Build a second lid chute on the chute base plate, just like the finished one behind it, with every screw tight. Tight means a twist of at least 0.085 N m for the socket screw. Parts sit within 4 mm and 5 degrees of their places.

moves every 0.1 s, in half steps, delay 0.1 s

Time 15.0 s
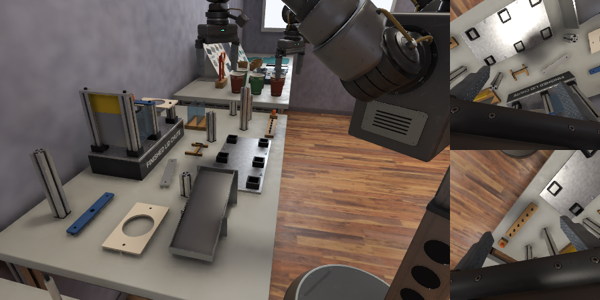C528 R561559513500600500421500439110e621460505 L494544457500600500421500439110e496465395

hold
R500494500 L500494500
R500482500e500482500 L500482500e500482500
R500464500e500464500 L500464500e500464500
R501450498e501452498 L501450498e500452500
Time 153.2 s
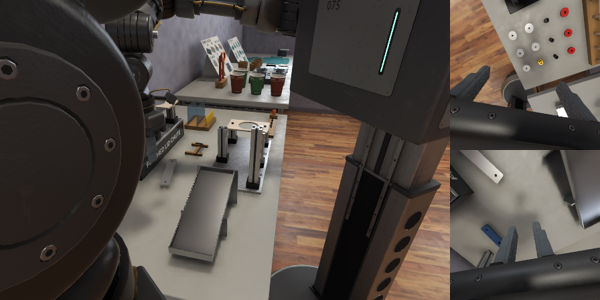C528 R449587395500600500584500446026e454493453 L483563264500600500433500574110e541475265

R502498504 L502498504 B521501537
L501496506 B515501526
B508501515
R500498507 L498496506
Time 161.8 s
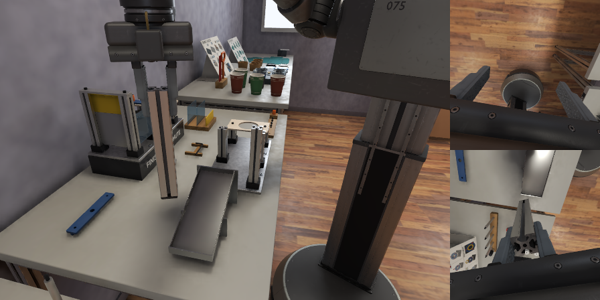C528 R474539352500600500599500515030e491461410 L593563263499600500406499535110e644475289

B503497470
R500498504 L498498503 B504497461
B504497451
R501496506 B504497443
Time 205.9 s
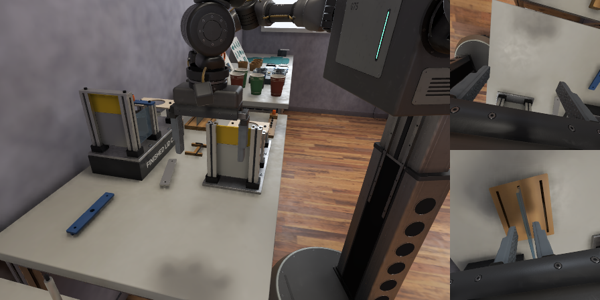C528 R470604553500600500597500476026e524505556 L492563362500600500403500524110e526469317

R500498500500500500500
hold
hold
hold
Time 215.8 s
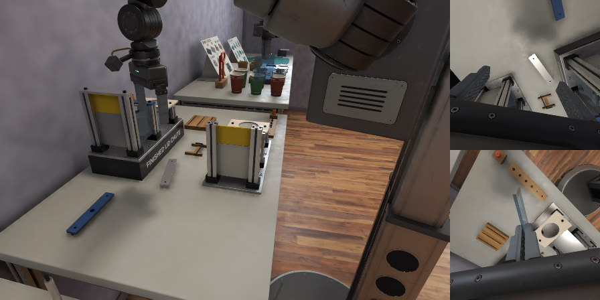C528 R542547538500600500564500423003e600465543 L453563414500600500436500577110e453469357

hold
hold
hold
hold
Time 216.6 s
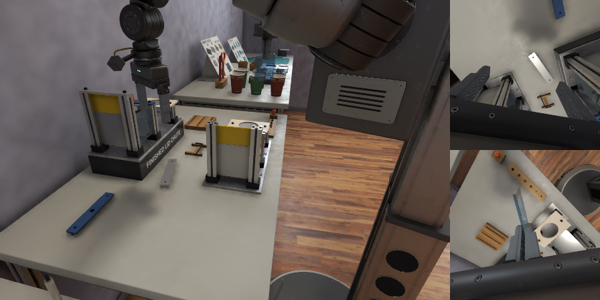C528 R541547535500600500565500424003e601464543 L454563415500600500434500575107e453469358

R473500419500484500500 L535506534500464500460
R472500406500482500500e446480480 L537508547500450500472
R472502399498480499500e440476476 L526510557500440500500
R474502396498480499500e436478471 L505512560500436500500
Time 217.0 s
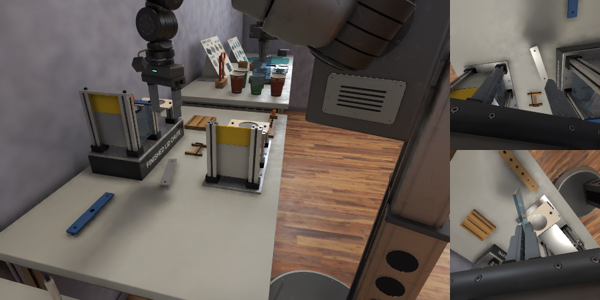C528 R536547518500600501573501432003e592462540 L461565423500600500415500552066e454471365

R475502394497478501500e433480467 L482512558500436500500
R478502393497478501500 L466510547500446500500
R481500391498480499500 L460512536502458501500
R484502390500480500500 L465528525502470501500
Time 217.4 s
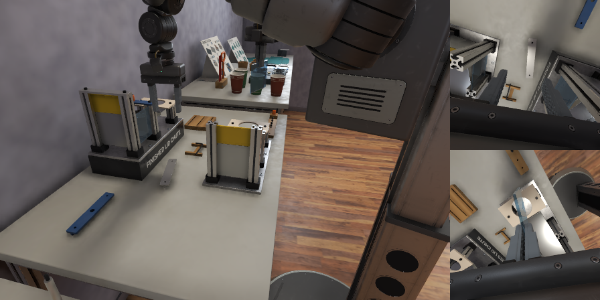C528 R531548497500600501583500444003e578457533 L457567434500600499401501513058e455475376

R486502392500478500500 L476546516502480501500
R489502391497478501500e428480438 L485562509500488500500
R490500392498480499500e431480433 L492570505
R495500392498480499500e432484428 L499576502
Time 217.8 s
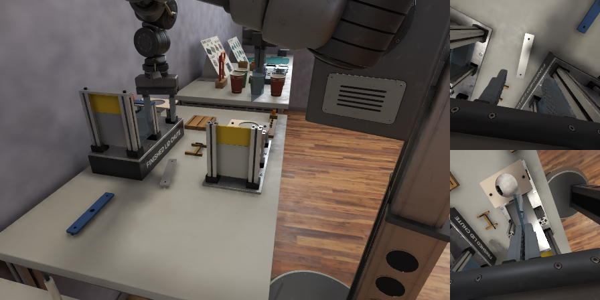C528 R528548474500600501590500457003e562453522 L452577437501600499400501499058e455483381

R498502392498480499500e432488424 L501576498
R499506397499480502500 L501574498
R500514403499482502500 L503574499
R502534426500486500500 L500576500e501550513
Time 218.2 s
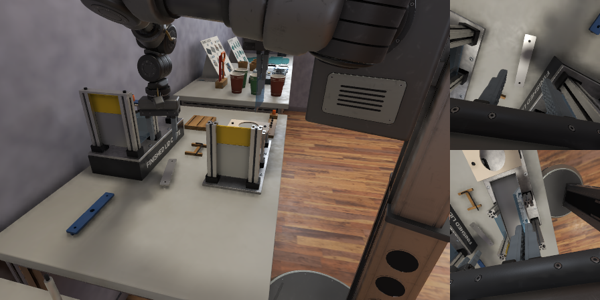C528 R527549453500600501595500470003e548450506 L452593437501600499400501500058e454493383

R502552452498490499500 L500574500e503544514
R501566477 L500574500
R500568493 L501570503
R500558500 L502560501
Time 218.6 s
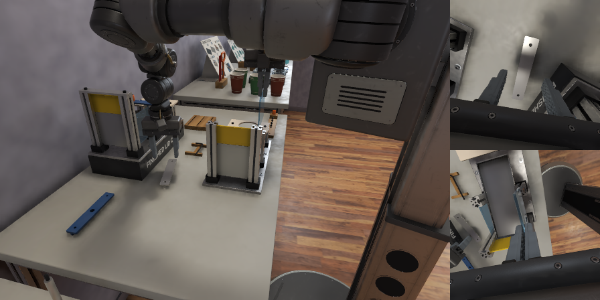C528 R527560444501600500597499476003e536457496 L452609437501600499400501500058e454504386

R500542500 L500540500
R501520498 L500520500
hold
hold
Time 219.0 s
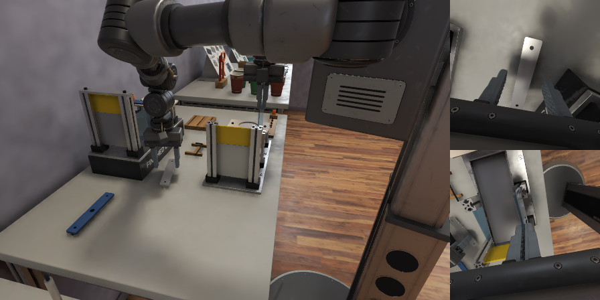C528 R527568443500600500597500476003e531465495 L452616437501600500400501500058e455511388

R502500501
R500500500 L500502500
R498500496500498500500 L500512496
R498500492 L500524493502500501500
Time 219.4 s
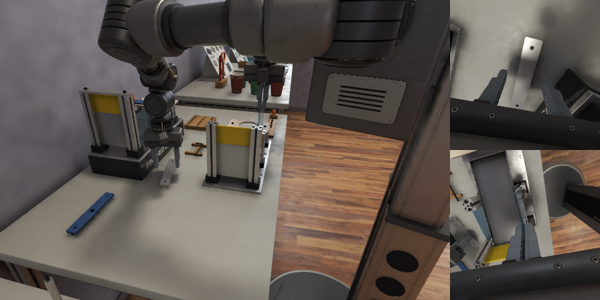C528 R527568443500600500597500476003e531465495 L452617437500600500400500500058e455511388

R498502489 L497534493
R498502489 L498538496
R497502486499498502500 L500534500
R498502485 L502526501499500502460
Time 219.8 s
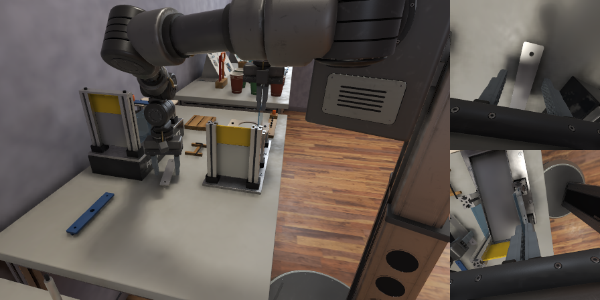C528 R527568441500600500597500477003e530466493 L452624436500600500400500500058e455516387

R499506487e494498480 L502514501499500502460
R499508490e495500482 L500504500500500500460
R499510494e494510491 L500498500500500500460
R499512497e493514496 L500498500500500500463
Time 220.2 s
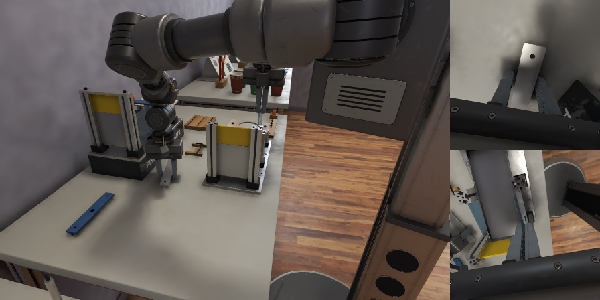C528 R526570439499600500597500477003e529466490 L452626436500600500400500500030e456519388

hold
hold
R500500500
R500500500
hold
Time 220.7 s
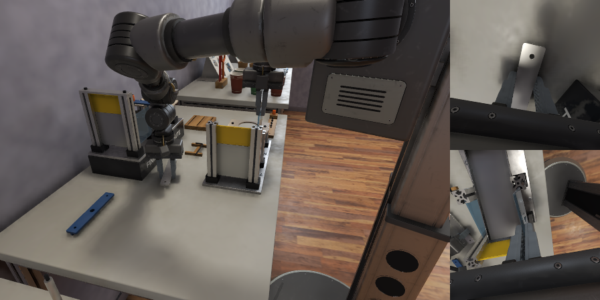C528 R526571439500600500597500477003e528467490 L452626436500600500400500500029e456518388

hold
hold
hold
R502500501
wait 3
R500514500
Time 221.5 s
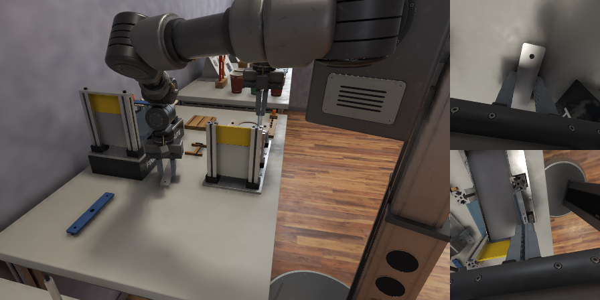C528 R526571439500600500597500477003e528468490 L452626436500600500400500500029e456519388

R500530500
R500544500
R500550500503502499500 L500500500
R501554498
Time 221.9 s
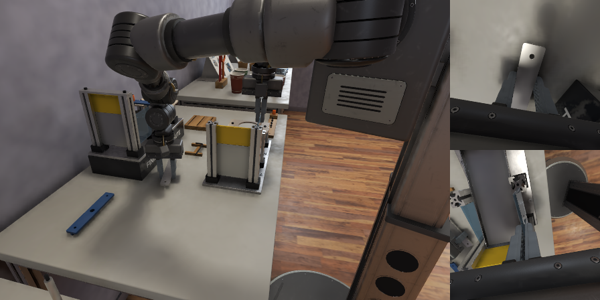C528 R526578439500600500597500477003e526473490 L452626436500600500400500500029e456518388

R501556498
R501554498
R501554498
R500544500
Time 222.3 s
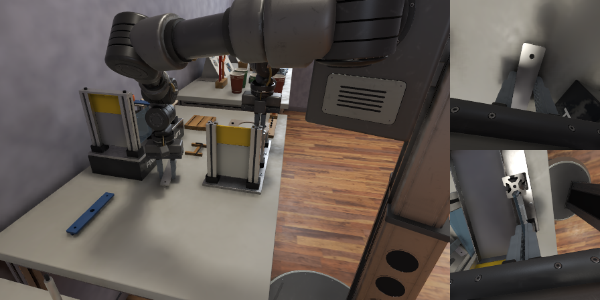C528 R526590439500600501597500476003e521483488 L452626436500600500400500500029e456519388

R500534500
R500524500e496518500
R501516498e497510498
R503508499e498506499
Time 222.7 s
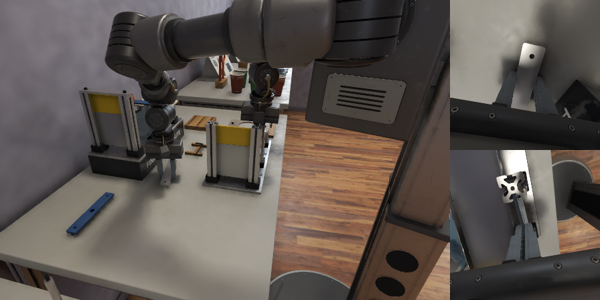C528 R526596439500600501597500476003e520491487 L452626436500600500400500500029e456519388

Re499502497
R500500500
hold
R500500500500500500510
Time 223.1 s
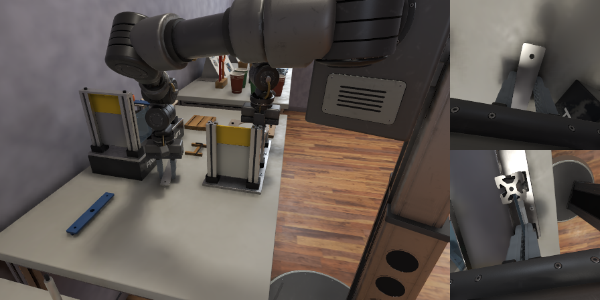C528 R526597439500600501597500476003e519491487 L452626436500600500400500500029e456519388

hold
hold
hold
R500496500 L500496500
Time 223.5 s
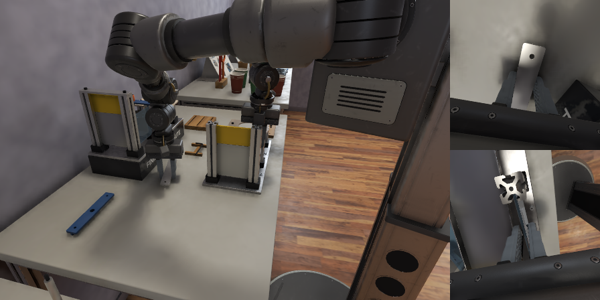C528 R526597439500600501597500476013e519492487 L452626436500600500400500500029e456519388

R500480500 L500478500
R501460503500500500513 L503456499500502500500e493460493
R502454508500494500500 L511428498500510500500
R504460517500486500500 L521408497500520500500
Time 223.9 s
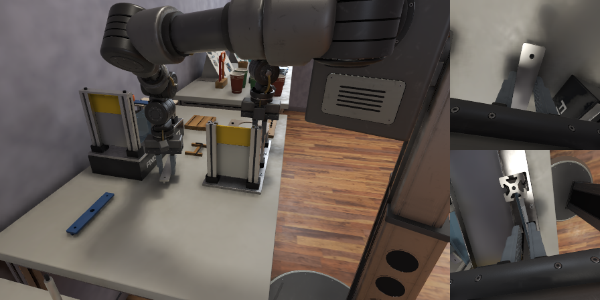C528 R526592439500600501597500477017e520488487 L452620436500600500400500501029e455515387

R505476534500472500500 L534396495500534500500
R508490550500460500500 L542394494500546500500e497408486
R510500570500446500500 L548396492498552499500
R513502588500432500500e545494583 L550396492498554499500
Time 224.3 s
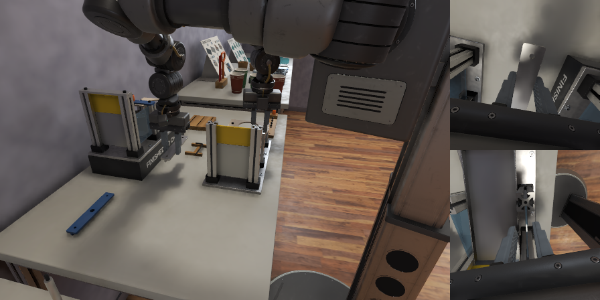C528 R527588447500600501600500499026e524483494 L459599435499600501404499527029e454498384

R514504601500422500500e556496595 L554396494498554499500
R517506608500414500500e567502599 L555398492499556497500
R520514610500412500500e576512600 L558412492498560499500
R524520612500410500500 L563430490498566499500
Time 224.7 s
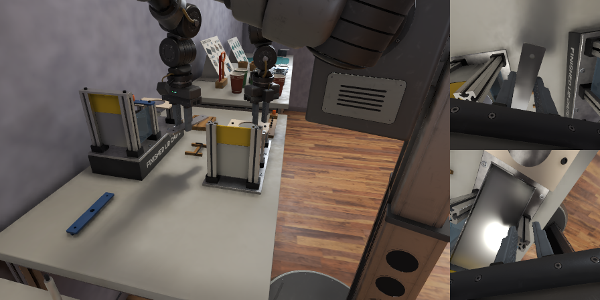C528 R530589468500600500585500553026e535482513 L470578433500600501421499562029e456480382

R526524609500410500500e594538598 L566452490498568499500
R528526608502410501500e602546593 L566472490498570499500
R530528606502412501500e607554582 L566488490499570497500
R532526606502412501500e608544569 L566494490499568497500
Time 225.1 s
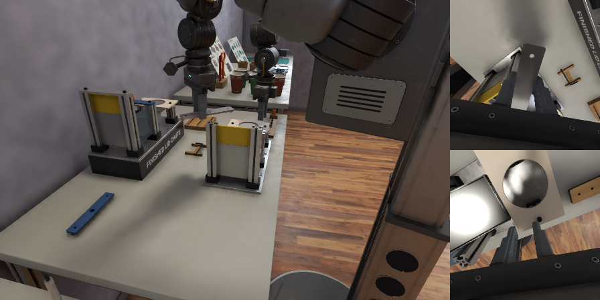C528 R536594490500600500536500593026e555489534 L483570431499600500460500592029e460470383

R535528605501410498500e611540561 L563498490500566500500
R536530604501410498500e608538550 L560498491500564500500
R537538602502414501500e598536536 L553500491500554500500
R539546596502418501500e592540527 L540502492500542500500
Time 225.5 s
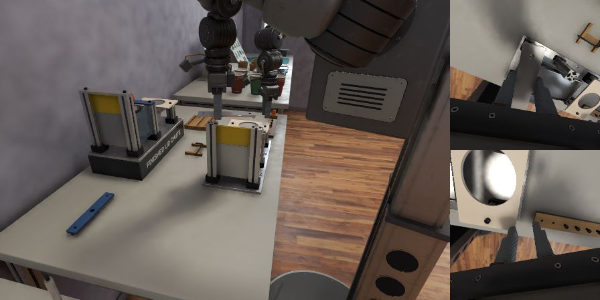C528 R543600512501600500475501597026e578498547 L496569429500600500506500600029e463467388

R537550587502424501500e581544521 L525506494500526500500
R534550576500432500500 L512512496499514497500
R526540564500444500500 L504508498499506497500
R523536550500454500500
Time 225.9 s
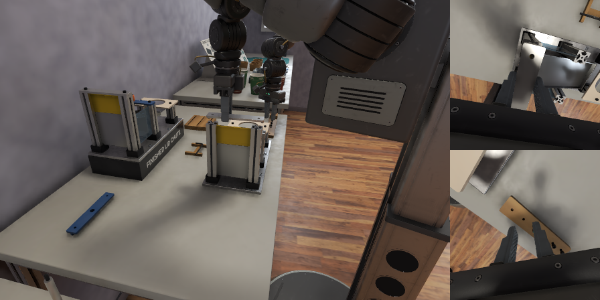C528 R551610530500600500431500572026e595506551 L501571428500600500523500597029e466467391

R515526536502468501500e525520502
R512516522502480501500e523524501
R505506510502490501500e512512500
hold
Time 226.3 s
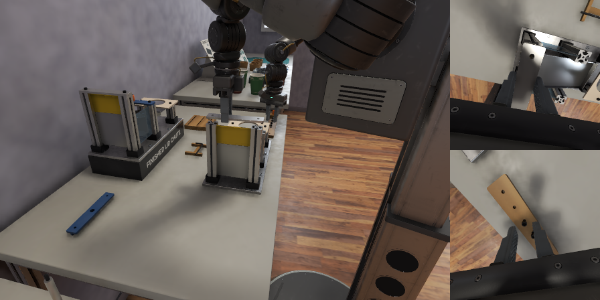C528 R554615536500600500417500556026e600510552 L501571428500600500523500597029e465468391

R498500499500500500500 L500500500
hold
hold
R499512497 L498506499
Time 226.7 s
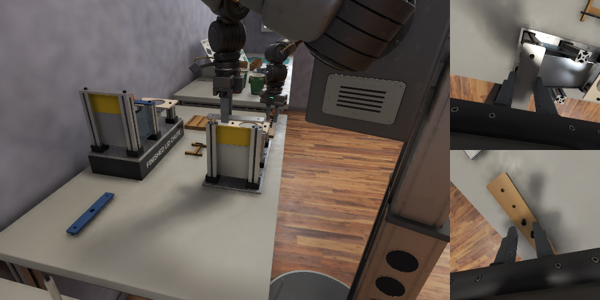C528 R553615537500600500417500556026e601510552 L501571428500600500523500597029e465468391

R499524494 L496514500501500503500
R499528494 L496516500
R499522497500500500474 L498516499
R501514498 L499514497
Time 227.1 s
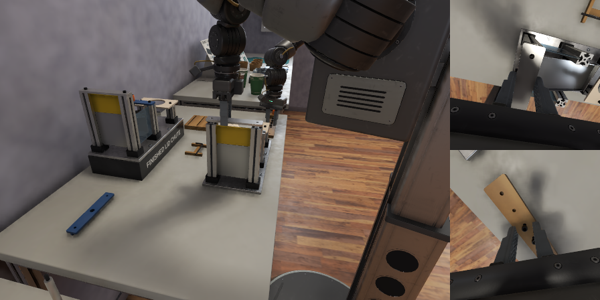C528 R553620536500600500417500556026e599513551 L500574428499600500523500597029e465469392

L501512498
L500506500
hold
L500502500
hold
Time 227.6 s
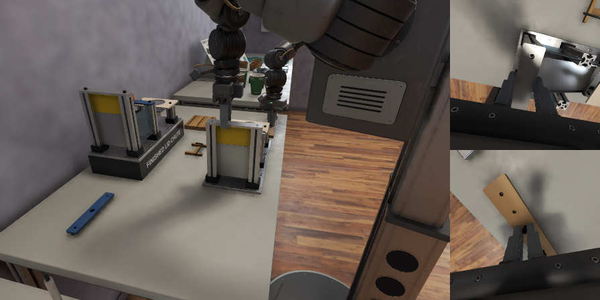C528 R553621536500600500417500555009e599514551 L500576428499600500523500597029e464471393

hold
hold
L500502500500500500529
hold
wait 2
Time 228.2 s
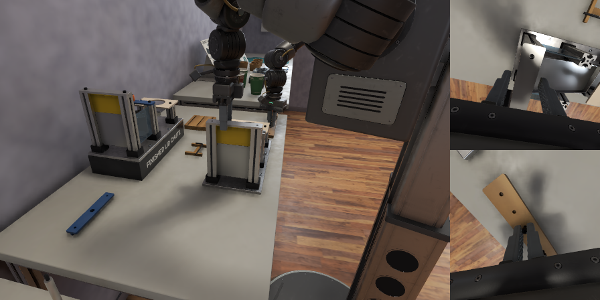C528 R553621536500600500417500555009e599514551 L500576428499600500523500597053e464472393

hold
hold
R500488500 L500490500
R500468500 L500470500
R493446489500496500500 L497452498
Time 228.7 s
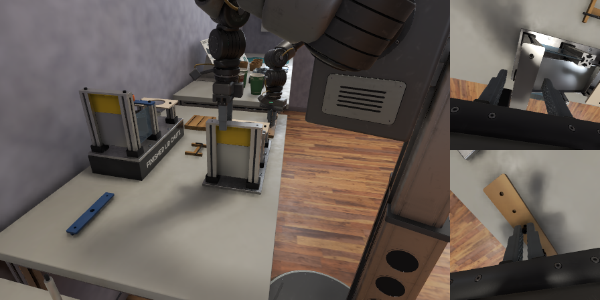C528 R553620536500600500417500555009e599513551 L500575428499600500523500597058e465471393

R483434470500490500500 L494448494500498500500e507454474
R469430447498482499500 L481460488500490500500
R458438428498474499500 L461484483500480500500
R448446415501468498500 L435506475501470498500
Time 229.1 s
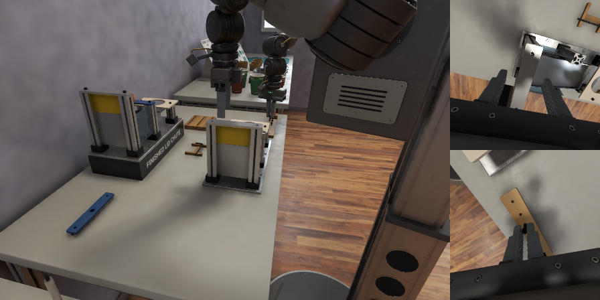C528 R549606528500600500412500548009e598507551 L498566427499600500518500598058e465463388

R445452411501466498500 L417520466501460498500
R444450410500464500500e406462473 L406528462500454500500
R446452409498466499500 L404536461500454500500
R446454409498466499500 L407544460500454500500
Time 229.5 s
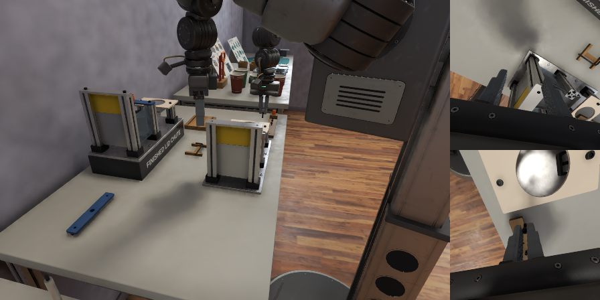C528 R538596510500600500403500525009e580501548 L480570421500600500490500599058e458467375

R447458407498464499500 L409554461499454502500e469544445
R445460408500464500500 L409558464499454502500e476542456
R443460407500466500500 L411558465500456500500
R445460408500466500500e414462434 L412558463500456500500
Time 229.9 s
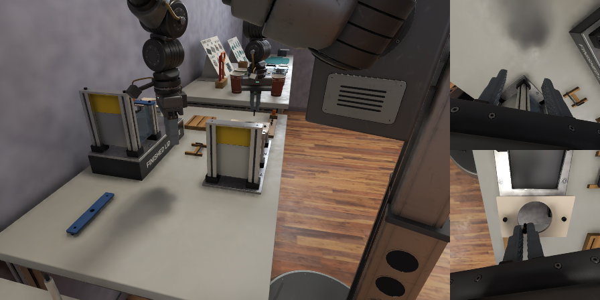C528 R527587491500600500400500499009e560494538 L461581413500600500458500591058e451477364

R447460407500464500500e419446422 L412558463501456503500e480566454
R447460407500464500500e427444418 L412556463501456503500e482568458
R445460408500466500500e434454418 L412558463502456501500e486560465
R445460408497466501500e443466419 L411558465500456500500
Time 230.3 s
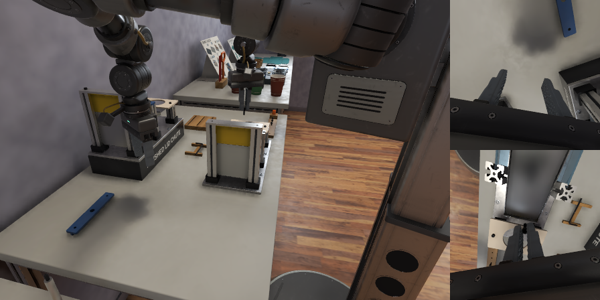C528 R515579472500600501403501474009e542484522 L443593405500600500432500573058e447489355

R445460408497464501500 L410558466499456502500
R446460409500464500500 L411558465501456503500
R445458408500466500500 L413558466502456501500
R446460406499466502500 L416554468502458501500
